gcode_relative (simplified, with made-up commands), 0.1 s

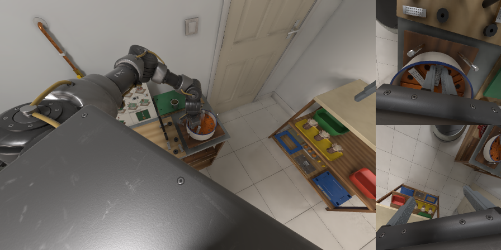R 577 -290 537, 0 0 -100, 0 100 0, 110. L 480 241 91, 0 0 -100, 57 82 0, 15. Base. Head 32 59. Camera 107 36 814, 43 27 -86, 53 -85 0

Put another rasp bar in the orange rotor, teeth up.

T2 G91 G1 X0.0 Y0.0 Z0.0 A0.0 B0.0 C0.0 S30.2
